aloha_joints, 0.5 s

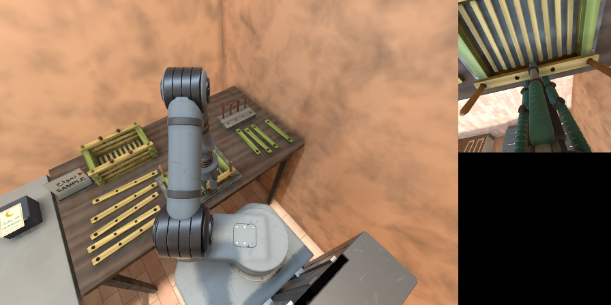R joints -51 88 47 130 -1 4 -68, 384 -50 57, 0 0 -100, 50 -87 0, 35. Torso joints 855. Base. Camera -1 125 860, 48 -35 -80, -59 -80 0
[-0.885, 1.536, 0.818, 2.265, -0.019, 0.066, -1.186, 0.27, 0.855, 0.000, 0.000, 0.000]

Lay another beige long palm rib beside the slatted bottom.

[-0.886, 1.537, 0.821, 2.264, -0.016, 0.063, -1.188, 0.37, 0.855, 0.000, 0.000, 0.000]
